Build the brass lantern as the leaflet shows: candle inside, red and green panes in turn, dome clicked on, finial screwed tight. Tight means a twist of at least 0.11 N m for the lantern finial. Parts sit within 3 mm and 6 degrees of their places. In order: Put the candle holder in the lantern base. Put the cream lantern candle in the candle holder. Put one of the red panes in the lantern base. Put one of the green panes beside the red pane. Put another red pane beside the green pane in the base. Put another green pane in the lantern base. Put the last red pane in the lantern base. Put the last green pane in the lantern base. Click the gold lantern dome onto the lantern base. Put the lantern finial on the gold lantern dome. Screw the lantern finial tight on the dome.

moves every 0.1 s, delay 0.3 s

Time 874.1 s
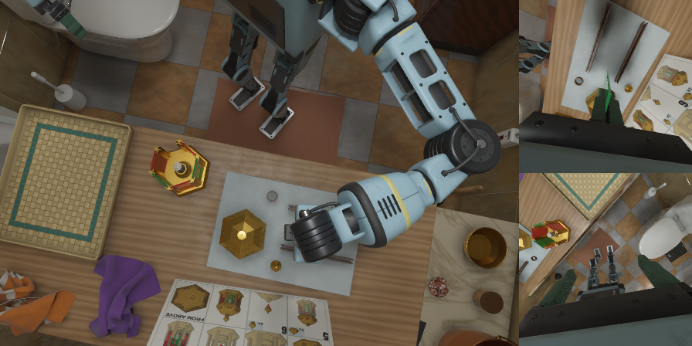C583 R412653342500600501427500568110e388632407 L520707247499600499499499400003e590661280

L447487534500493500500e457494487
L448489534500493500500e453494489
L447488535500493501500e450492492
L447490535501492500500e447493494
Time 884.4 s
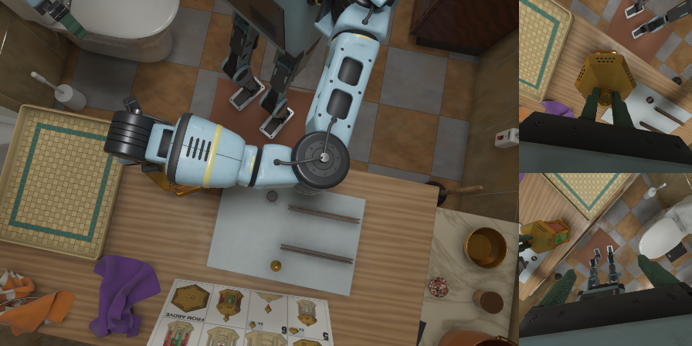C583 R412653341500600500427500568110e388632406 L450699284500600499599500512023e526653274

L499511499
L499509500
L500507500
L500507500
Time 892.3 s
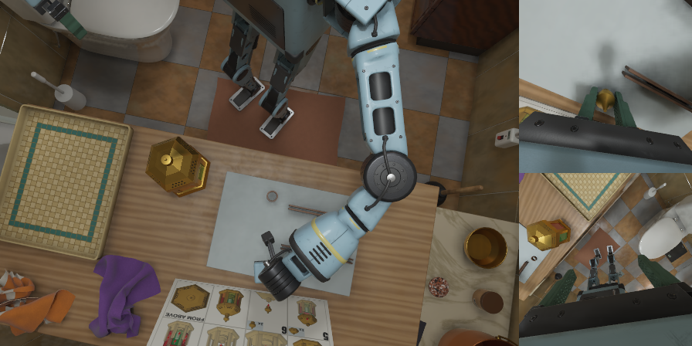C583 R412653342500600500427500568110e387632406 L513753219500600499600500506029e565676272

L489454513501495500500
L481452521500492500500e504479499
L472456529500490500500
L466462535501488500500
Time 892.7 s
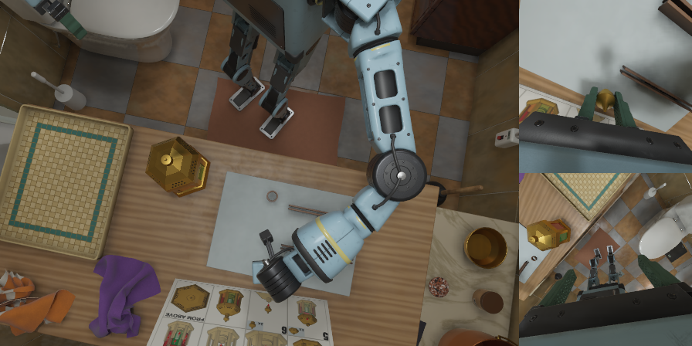C583 R412653342500600501427500568110e388632406 L510736223500600499599500511029e568670272

L461467539501486499500
L458468541501485500500
L457469543500485500500
L458471544500485500500
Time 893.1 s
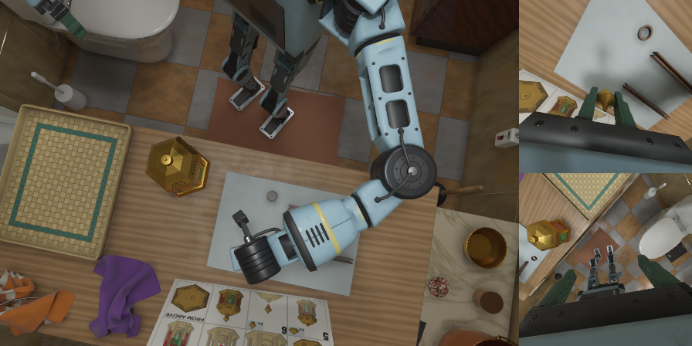C583 R412653342500600501427500568110e388632406 L495720239501600499595500530029e565664272

L460471543501485500500e470486498
L459470543501484500500e466484499
L459471542500484500500e462485502
L457471543500485500500e459485505
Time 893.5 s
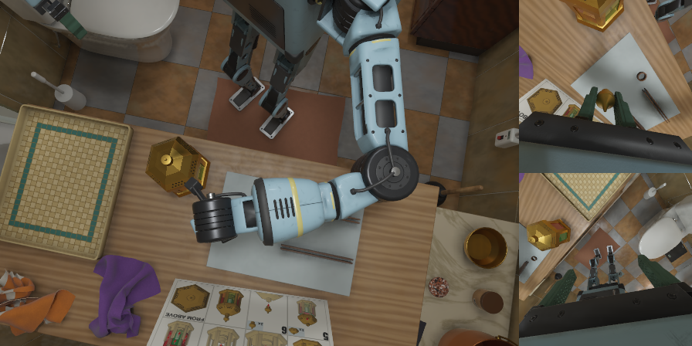C583 R412653342500600501427500568110e388632406 L476707257501600499586500551029e554659270

L458472543500485500500
L461480542501485500500
L464486538501486500500
L477498523500492500500
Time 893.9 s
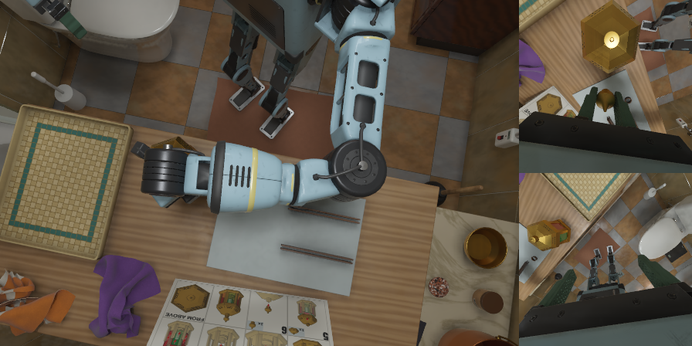C583 R412653342500600501427500568110e388632406 L460696273501600499574500567029e536652272

L490509509500497501500
L498509501
hold
L500500500500500500500
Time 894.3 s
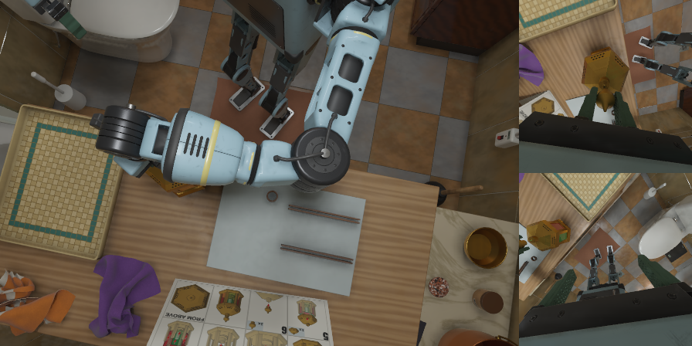C583 R412653342500600500427500568110e388632406 L449694285501600500564500577029e525651275

hold
L500500500
hold
L500501499
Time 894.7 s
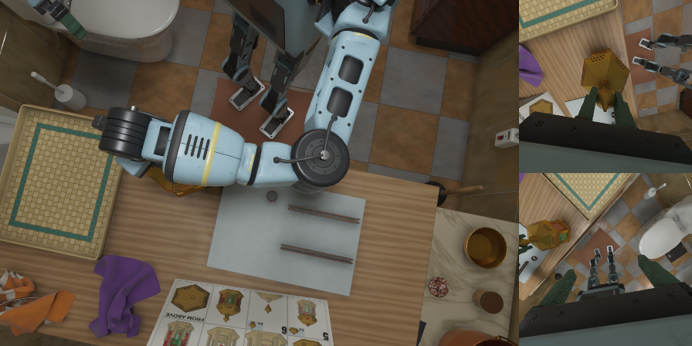C583 R412653342500600500427500568110e388632406 L449695284501600500564500577029e525651275

L500505498
L500508498
L500508498
L500506499
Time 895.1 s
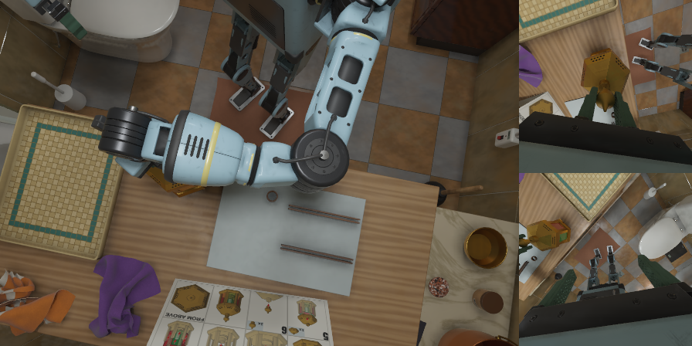C583 R412653342500600500427500568110e388632406 L449696284501600500564500577029e525652275

hold
hold
hold
L500500500500500500514
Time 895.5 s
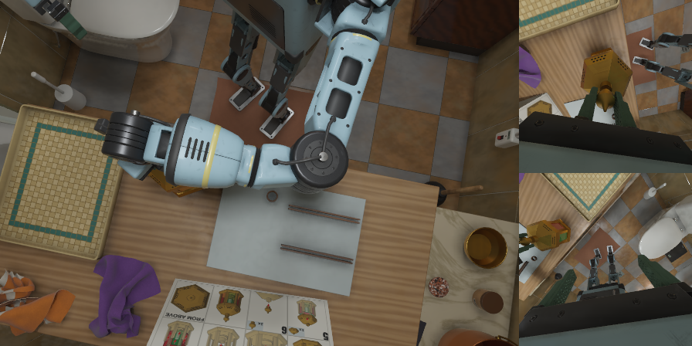C583 R412653342500600500427500568110e388632406 L449698283501600500564500577029e525653275

hold
L500500500500500500497
hold
hold
L500502500
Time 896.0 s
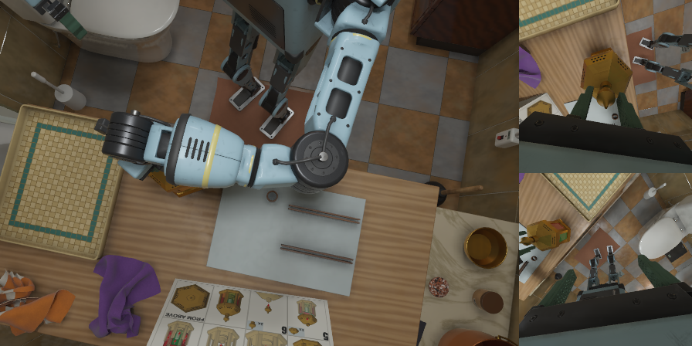C583 R412653342500600500427500568110e388632406 L449698283501600500564500577042e525653275

L500503500
L500504500
hold
L500502500
L500500500500504500500
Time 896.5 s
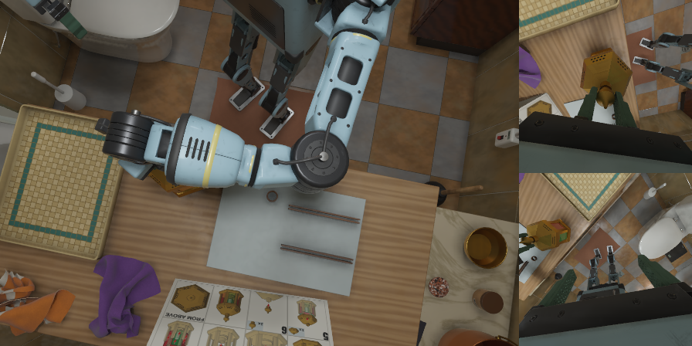C583 R412653342500600500427500568110e388632406 L449699284501600500564500577030e526653275

L500500500500513500500
L500500500500523500500
L500500500500532500500
L500500500500537500500
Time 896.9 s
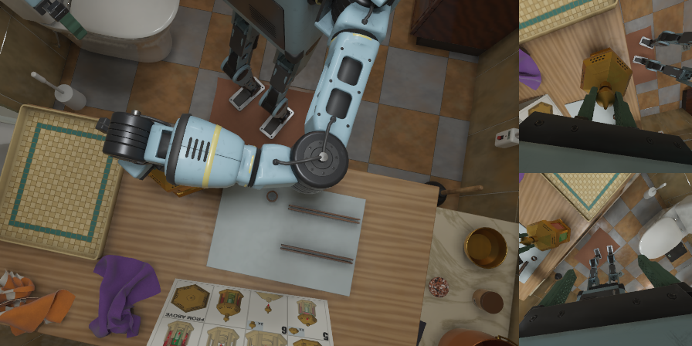C583 R412653342500600501427500568110e388632406 L449699284501600500571500571030e525654274

L500500500500539500500
L500500500500539500500
L500500500500540500500
L500500500500540500500
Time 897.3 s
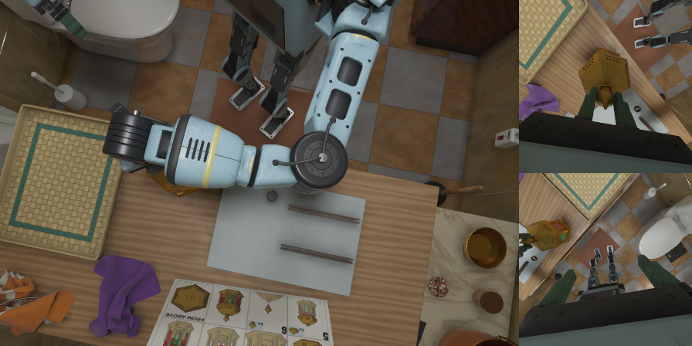C583 R412653342500600500427500568110e388632406 L449699284500600499597500526029e525654275

L500500500500540500500
L500500500500540500500
L500500500500540500500
L500500500500540500500
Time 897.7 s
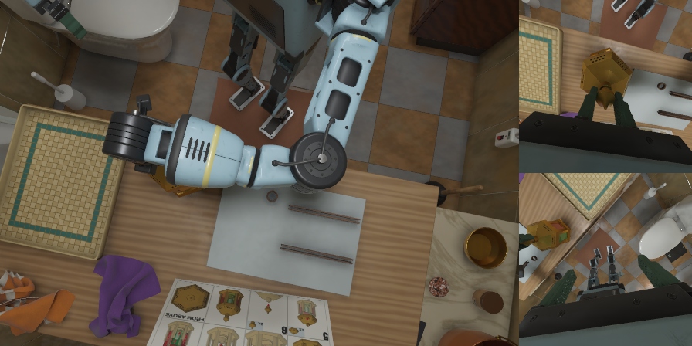C583 R412653342500600500427500568110e388632406 L449699284500600499594500466029e525655275

L500500500500540500500
L500500500500540500500
L500500500500540500500
L500500500500540500500
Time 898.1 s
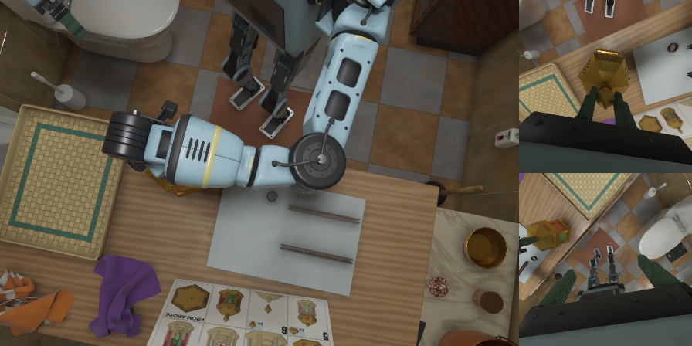C583 R412653342500600500427500568110e388632406 L449699284500600499559500419029e525656275

L500500500500540500500
L500500500501540500500
L500500500501540500500
L500500500500540500500
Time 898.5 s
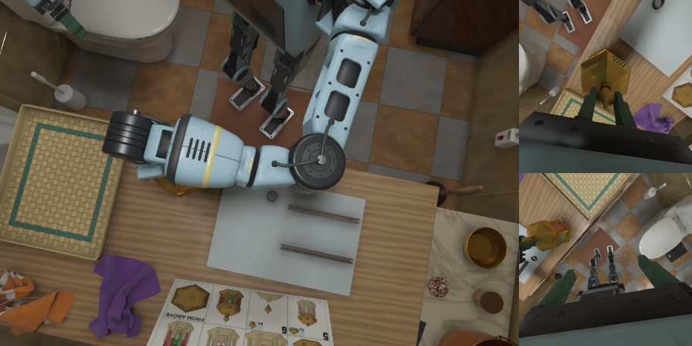C583 R412653342500600500427500568110e388632406 L449699283499600500502500400029e525656275

L500500500500540501500
L500500500500539500500
L500500500500540500500
L500500500500540500500
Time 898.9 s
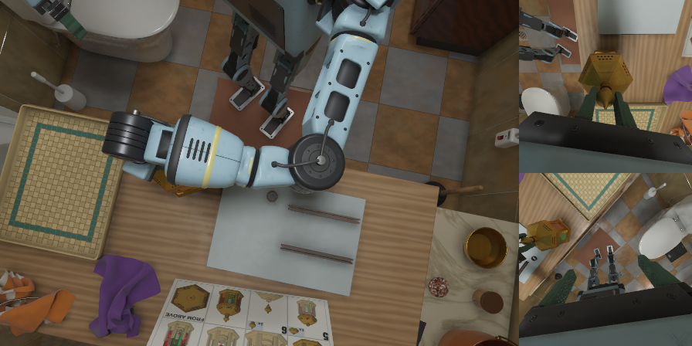C583 R412653342500600500427500568110e388632406 L449699283499600501439500421030e525657274

L500500500500540500500
L500500500500540500500
L500500500500540500500
L500500500500539500500
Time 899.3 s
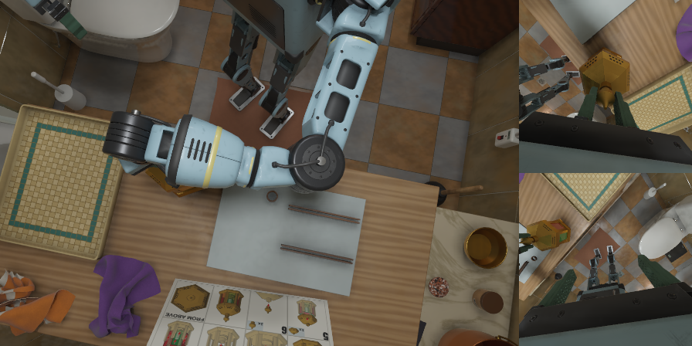C583 R412653342500600500427500568110e388632406 L449699283500600501408500462029e525658274

L500500500500540500500
L500500500500540500500
L500500500500539500500
L500500500500540500500
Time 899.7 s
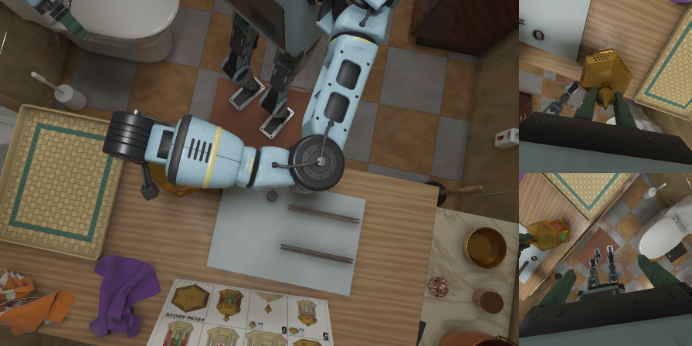C583 R412653342500600500427500568110e388632406 L449699283500600501402500521029e525658274

L500500500500540500500
L500500500500538500500
L500500500500532500500
L500500500500525500500
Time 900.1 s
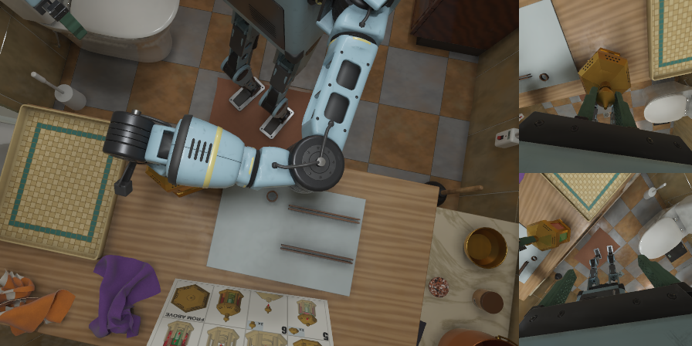C583 R412653342500600500427500568110e388632406 L449699283500600501431500572029e525658274

L500500500500514500500
hold
hold
L500500500500500500506
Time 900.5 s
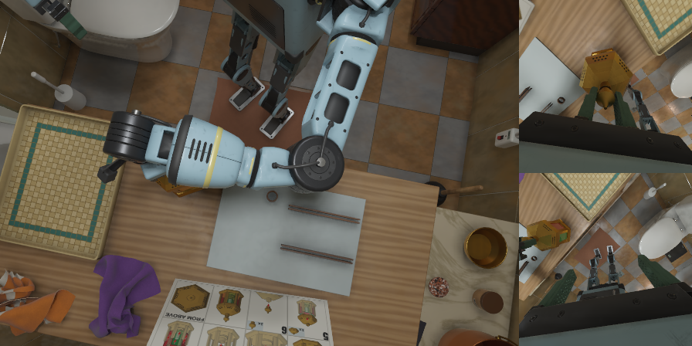C583 R412653342500600500427500568110e388632406 L449699284501600500462500593029e525659274

hold
hold
hold
L500500500500498500500
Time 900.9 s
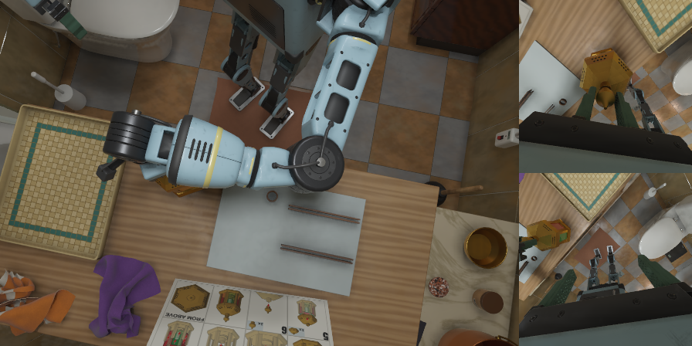C583 R412653342500600500427500568110e388632406 L449699284501600500462500593035e525659274

L500500500500481500500
L500500500500460500500
L500500500500450500500
L500500500500449500500
L500500500501449500500
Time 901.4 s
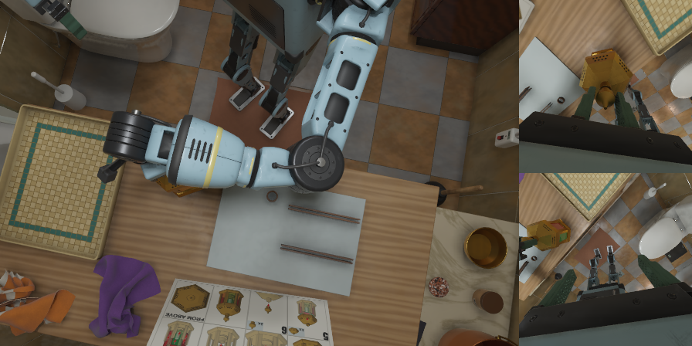C583 R412653342500600500427500568110e388632406 L449699283501600501445500583035e525659274

L500500500501448500500
L500500500500448500500
L500500500500449500500
L500500500500449500500
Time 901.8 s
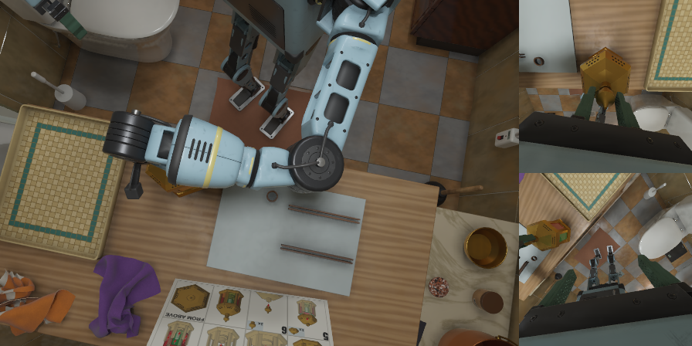C583 R412653342500600500427500568110e388632406 L449699283500600501402500521035e525659274

L500500500500448500500
L500500500500449500500
L500500500500449500500e501496499
L500500500500449500500
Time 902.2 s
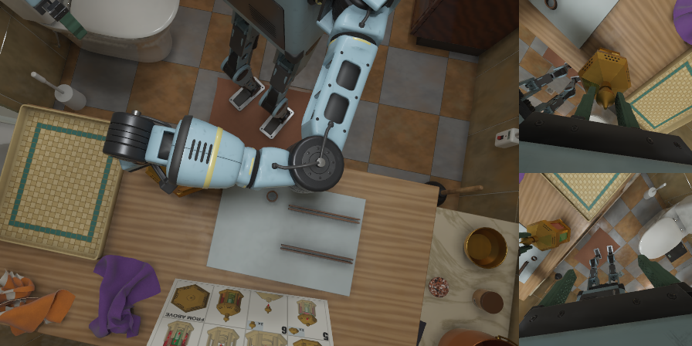C583 R412653342500600500427500568110e388632406 L449699283499600501416500446035e525659274

L501500500500448500500
L500499500500449500500
L500499500500449500500
L500500500500449500500
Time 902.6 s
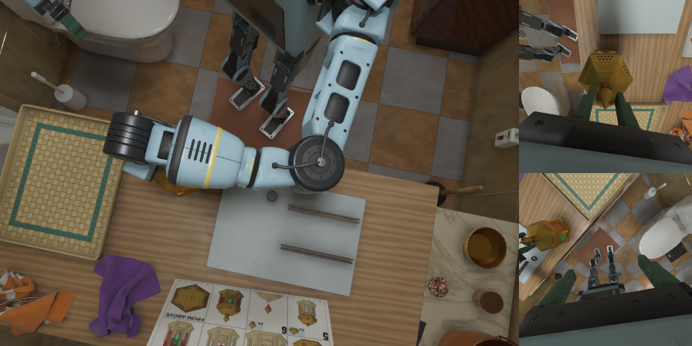C583 R412653342500600500427500568110e387632406 L450699284499600500486500401035e525658274

L500500500500449500500
L500500500500449500500
L500500500500448500500
L500500500500449499500
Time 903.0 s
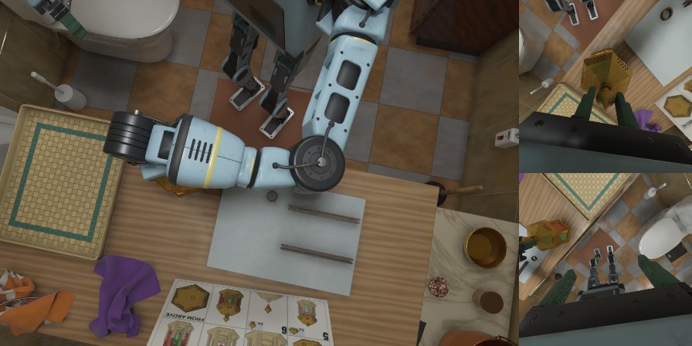C583 R412653342500600500427500568110e387632406 L450699284499600499559500419035e525658274

L500500500500449499500
L500500500500449500500
L500500500500449500500e502496500
L500500500500449500500
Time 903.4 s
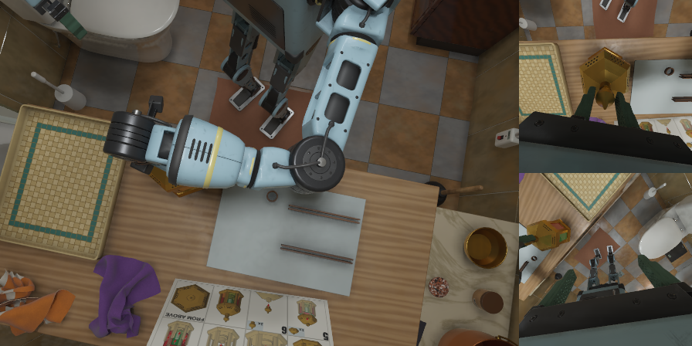C583 R412653342500600500427500568110e387632406 L450699284500600499597500474035e525658274

L500500500500451500500
L500501500500468500500
hold
hold
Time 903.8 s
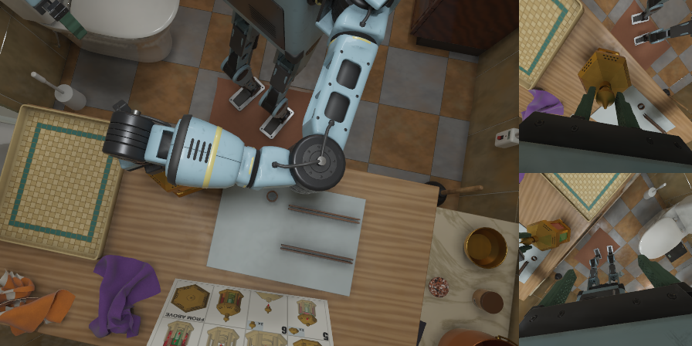C583 R412653342500600500427500568110e388632406 L449699284501600499583500556035e525657274

L500500500500500500500
hold
L500500500500500500503
hold
L500500500500500500494
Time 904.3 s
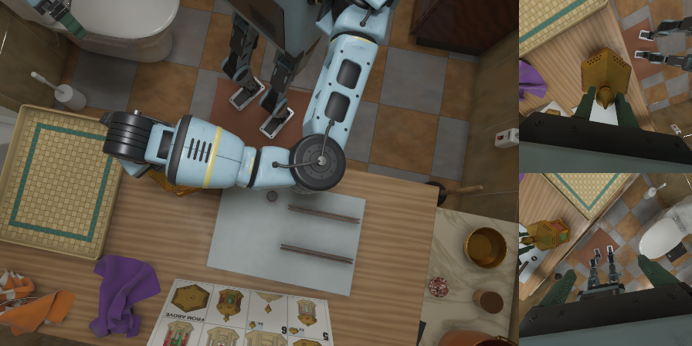C583 R412653342500600500427500568110e388632406 L449699284501600499576500565035e525657274

hold
hold
hold
hold
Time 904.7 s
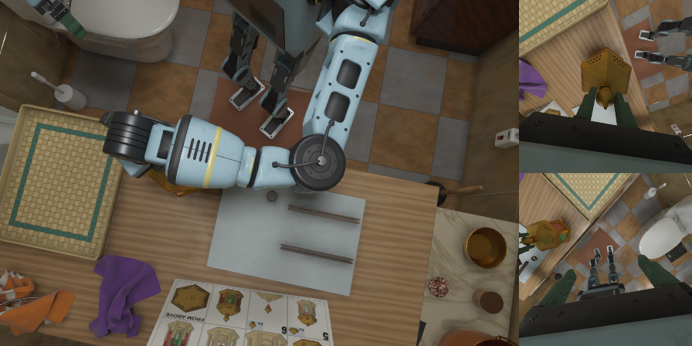C583 R412653342500600500427500568110e388632406 L449699284501600499576500565032e525657274

hold
L500500500500500500497
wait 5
L500500500500505500500
L500500500500513500500
L500500500500522500500
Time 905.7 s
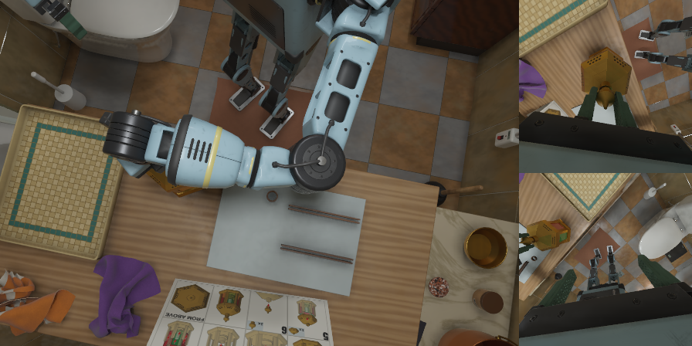C583 R412653342500600500427500568110e388632406 L449699284501600499576500565030e525657274

L500500500500532500500
L500500500500538500500
L500500500500539500500
L500500500500539500500
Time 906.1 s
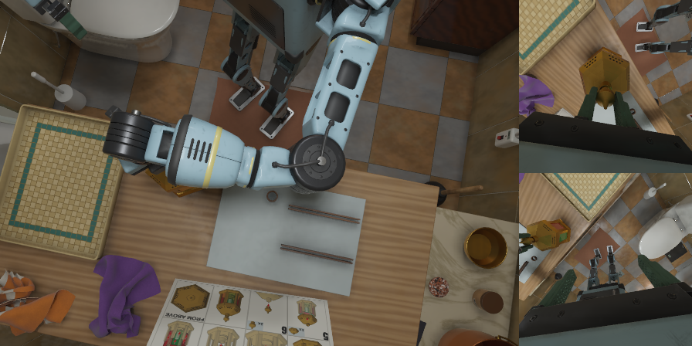C583 R412653342500600500427500568110e388632406 L449699284501600499593500537030e525657274

L500500500500539500500
L500500500500540500500
L500500500500539500500
L501500500500539500500
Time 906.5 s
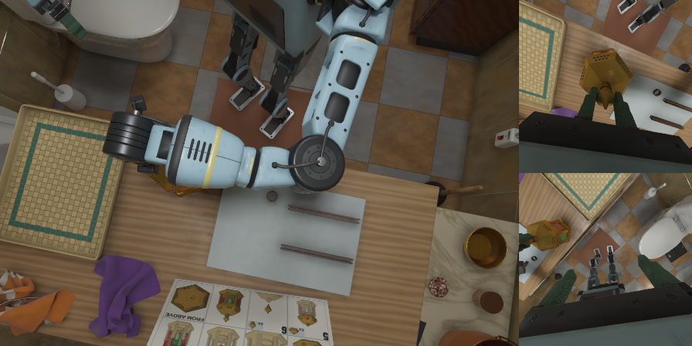C583 R412653342500600500427500568110e388632406 L449699284500600499598500480030e525658274

L501500500500539500500
L501500500500539500500
L500500500500540500500
L500500500500539500500
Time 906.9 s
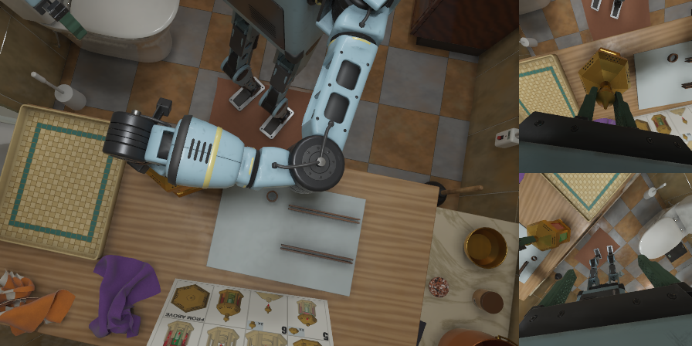C583 R412653342500600500427500568110e388632406 L449699284499600499570500429030e525658274

L500500500500539500500
L500500500500539500500
L500500500500539500500
L500500500500540500500
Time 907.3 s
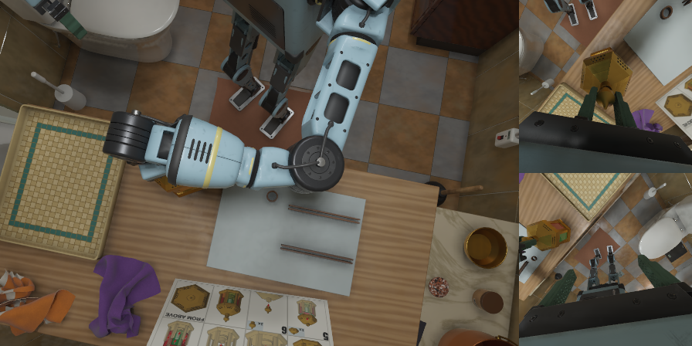C583 R412653342500600500427500568110e388632406 L449699284499600500511500401030e525659274

L500500500500540500500
L500500500500539500500
L500500500500539500500
L500500499500539500500
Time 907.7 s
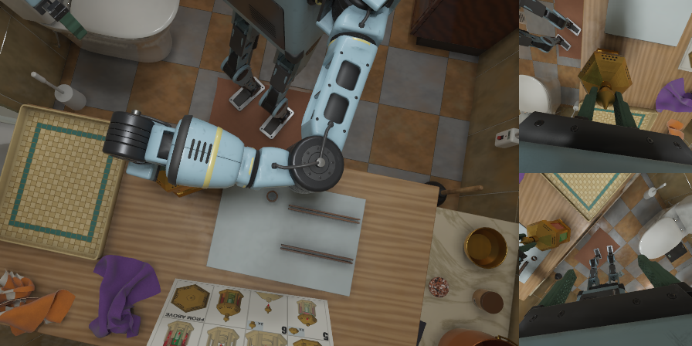C583 R412653342500600500427500568110e388632406 L449699284499600500453500412030e525659274

L500500499500539500500
L500500499500539500500
L500500500500539500500
L500500500500539500500
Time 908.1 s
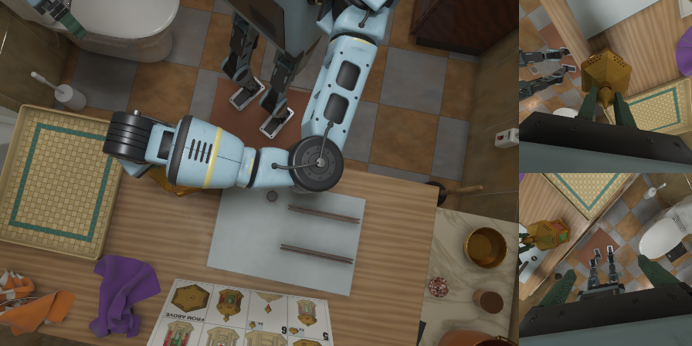C583 R412653342500600500427500568110e388632406 L449699284499600501416500446030e524659274

L500500500500539500500
L500500500500539500500
L500500500500539500500
L500500500500539500500
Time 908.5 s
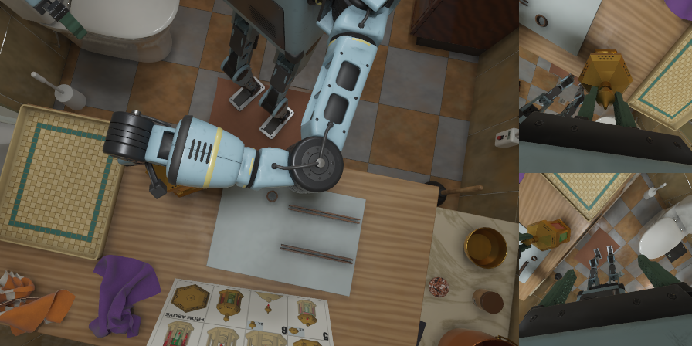C583 R412653342500600500427500568110e388632406 L449699284500600501400500503030e524659274

L500500500500538500500
L500500500500532500500
L500500500500524500500
L500500500500514500500
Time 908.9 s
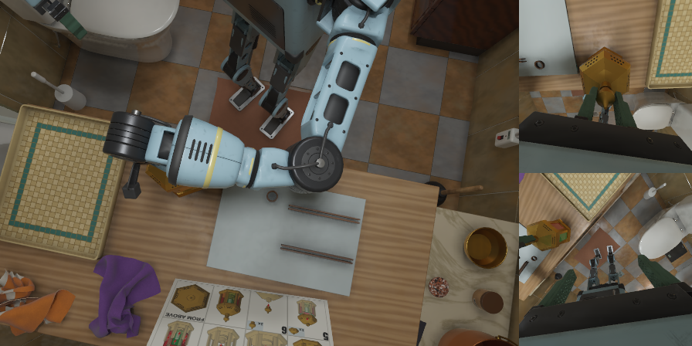C583 R412653342500600500427500568110e388632406 L449699284501600501422500562030e524660274

hold
hold
L500500500500499500506
hold
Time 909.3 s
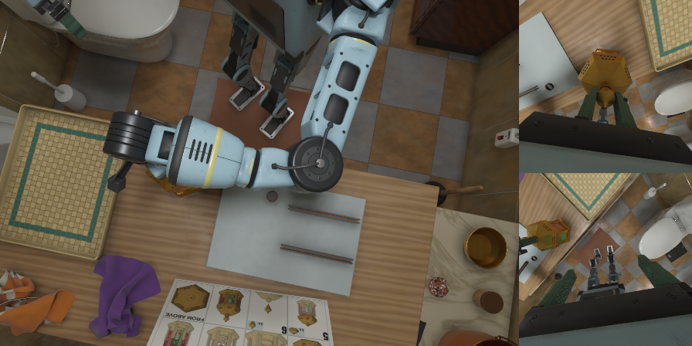C583 R412653342500600500427500568110e388632406 L449699284501600501434500575030e524660274

L500500500500496500500
L500500500500479500500
L500500500500459500500
L500500500500450500500
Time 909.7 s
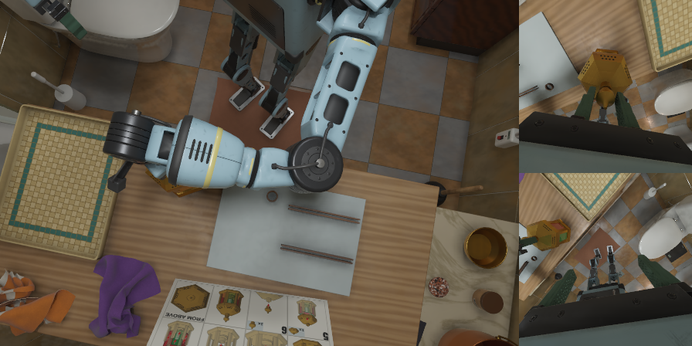C583 R412653342500600500427500568110e388632406 L449699284501600501428500570036e524660274

L500500500500449500500
L500500500500448500500
L500500500500448500500
L500500500500448500500
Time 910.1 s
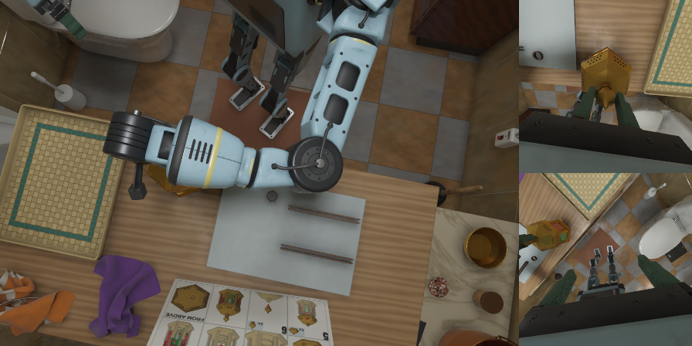C583 R412653342500600500427500568110e388632406 L449699284500600501400500504036e524660274

L500500500500448500500
L500500500500448500500
L500500500500449500500
L500500500500448500500
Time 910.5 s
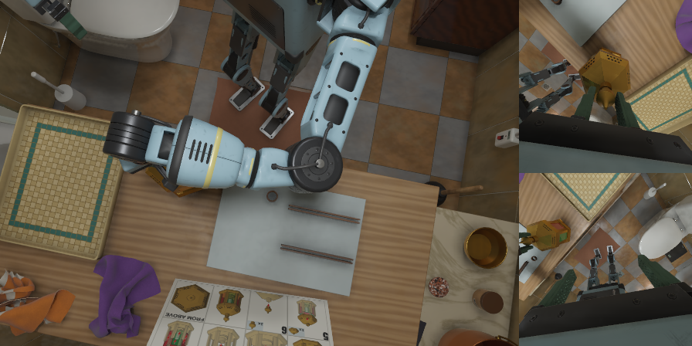C583 R412653342500600500427500568110e388632406 L449699284499600501427500432036e524660274

L500500500500447500500
L500500500500448500500e501496500
L500500500500448500500
L500499500500448500500
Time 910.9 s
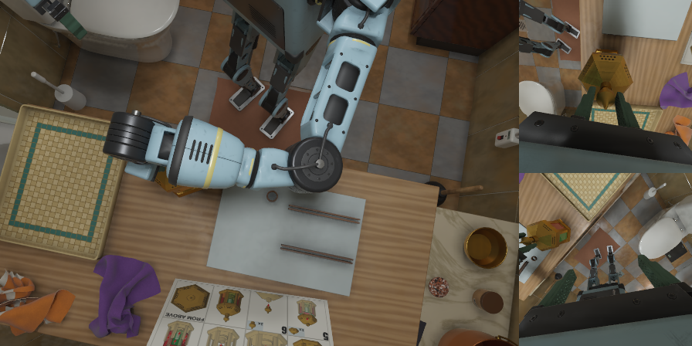C583 R412653342500600500427500568110e388632406 L449699284499600500486500401036e524660274

L500500500500448500500
L500500500500448500500
L500500500500449500500
L500500500500448499500
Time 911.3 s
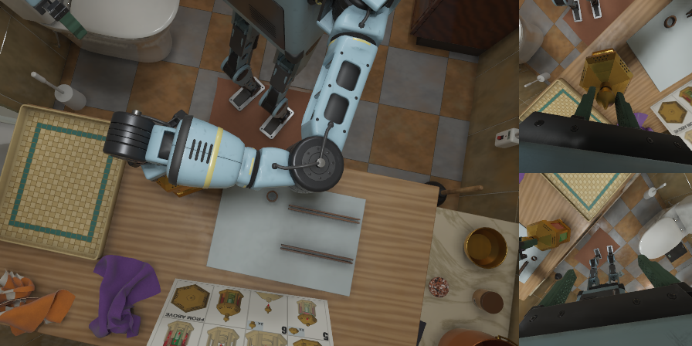C583 R412653342500600501427500568110e388632406 L449699284499600499567500426036e525659274

L500500500500448499500
L500500500500448500500
L500500500500448500500
L500500500500448500500
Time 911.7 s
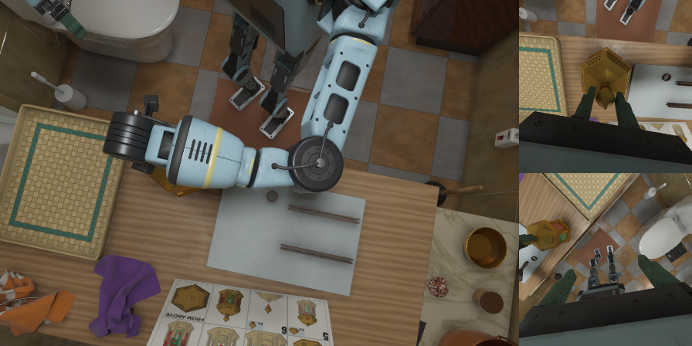C583 R412653342500600500427500568110e388632406 L449699284501600499600499494036e524660275

L500500500500452500500
L500500500500470500500
L500500500500489500500
hold
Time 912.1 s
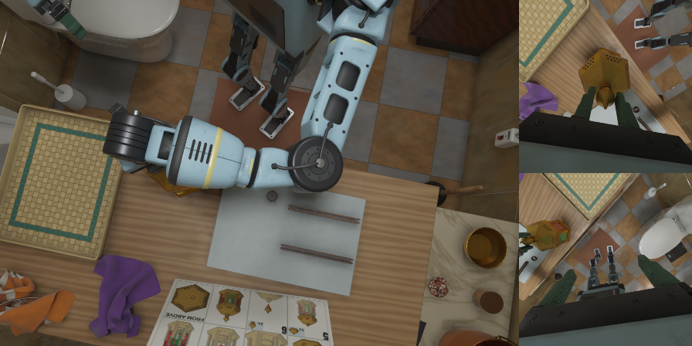C583 R412653342500600500427500568110e388632406 L449699284501600500582500557036e524660274

hold
L500500500500500500503
hold
L500500500500500500494
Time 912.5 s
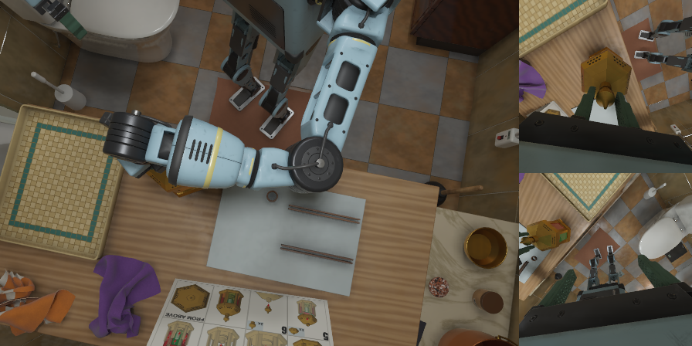C583 R412653342500600500427500568110e388632406 L449699284501600500576500565036e524660274

hold
hold
hold
hold
